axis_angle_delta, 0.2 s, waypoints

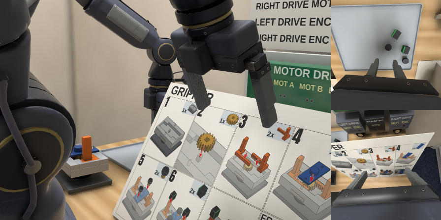R 352 -241 272, 43 0 -91, -1 -100 0, 110. L 548 176 97, -1 0 -100, -13 -99 0, 40. Base. Camera -29 -571 379, 61 76 -22, 79 -62 1

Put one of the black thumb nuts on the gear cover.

right position: 0.0 0.0 0.0; rotation: -0.19 0.93 -0.32 0.8
left position: 2.8 -0.9 -4.2; rotation: -0.29 -0.82 -0.50 0.7
base: 0.0 0.0 0.0
